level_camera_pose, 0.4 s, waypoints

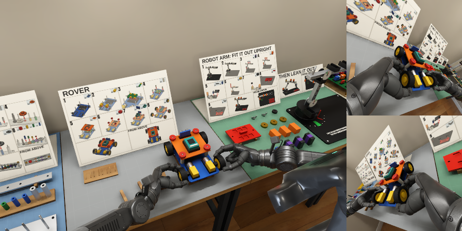R 179 699 571, -89 28 -37, -36 8 93, 48, tips 15 13 124, 23 76 125, 6 76 125, -10 43 56, -22 42 51. L 28 697 508, 89 31 34, 38 -9 -92, 48, tips 15 -14 124, 23 -77 126, 6 -77 125, -10 -43 56, -22 -42 51. Base. Camera 758, 0 64 77, 100 0 0
R545675393411528463464508593048t500500500i500500500m500500500r500500500l500500500 L507674377589531534538491408048t500500500i500500500m500500500r500500500l500500500 B500500500

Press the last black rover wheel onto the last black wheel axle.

R545675393411528463464509593056t500496500i500505500m500505500 L507674377589531534538491408056t500504500i500495500m500496500
